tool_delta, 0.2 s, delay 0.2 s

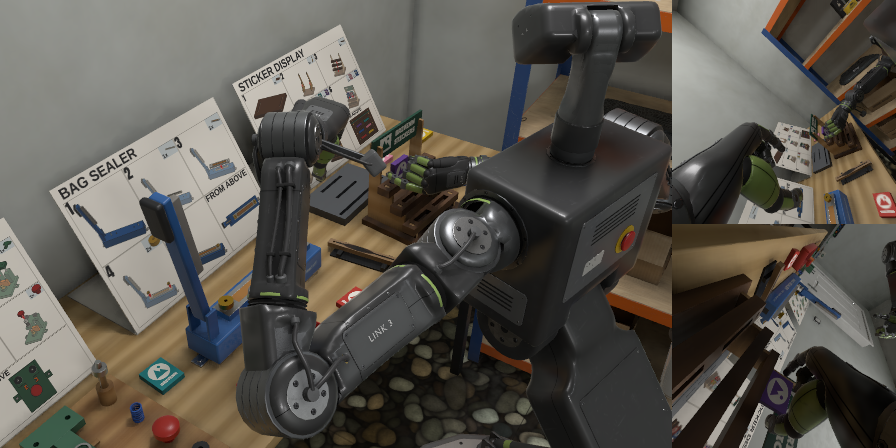R 142 805 1268, -78 2 62, -62 0 -78, 41, tips 15 8 124, 15 85 125, 6 44 68, -10 42 59, -22 41 54. L -9 552 910, -2 88 48, -33 45 -83, 39, tips 15 -10 125, 15 -84 126, 7 -44 73, -10 -40 66, -22 -39 59. Base. Camera 946, 0 60 80, 100 0 0

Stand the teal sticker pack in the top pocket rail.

R483499482500500501499t501501500i500501500m500500506r500498506l501499504 L468497487497502505501t500501500i500500500m500500501r500500501l500500501 B500500500
